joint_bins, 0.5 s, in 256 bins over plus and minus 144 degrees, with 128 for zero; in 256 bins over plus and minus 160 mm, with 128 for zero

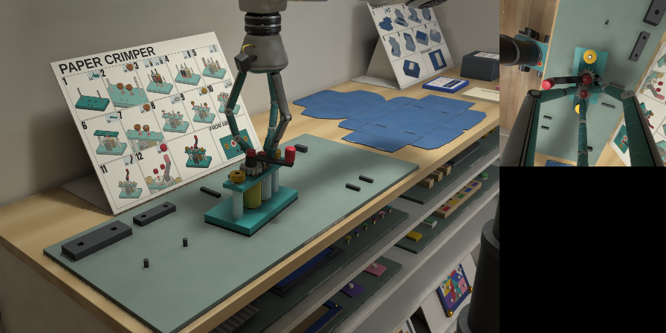R joints 63 23 -84 115 66 -95 100, 448 32 126, -1 2 -100, 98 -18 -2, 27, tips 0 -19 200, 18 10 200, -17 10 200. Torso joints 503. Base. Camera -152 692 485, 63 -66 -40, -73 -69 -1

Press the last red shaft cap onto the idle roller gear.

128 128 128 128 128 128 128 33 128 130 128 125 126 128 129 127 128 128 128 128 128
